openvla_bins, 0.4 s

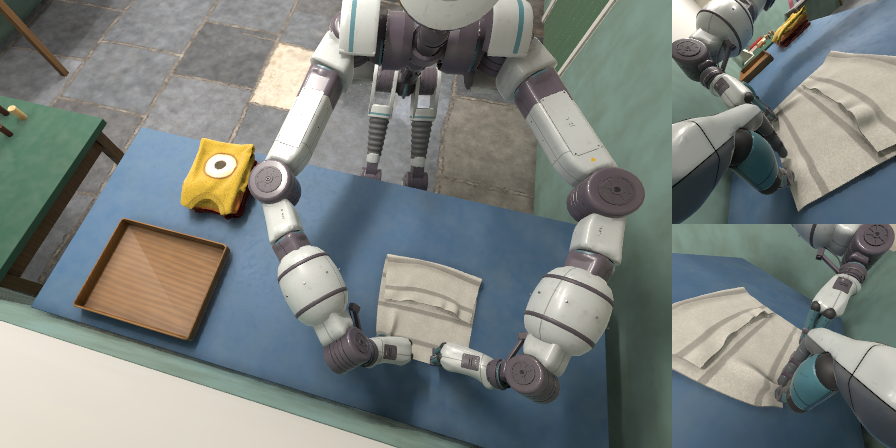R 155 348 970, 6 30 95, 98 14 -10, 0, tips 23 47 152, 26 69 154, 9 56 78. L 304 381 939, -4 47 88, 95 30 -11, 10, tips 21 -36 153, 23 -79 155, 8 -55 93. Base. Camera 1053, -2 -40 -92

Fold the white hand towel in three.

128 128 128 128 128 128 0 128 128 128 128 128 128 128 128 128 127 128 130 128 128 128 63 128 136 128 127 120 128 128 128 128 128 128 128
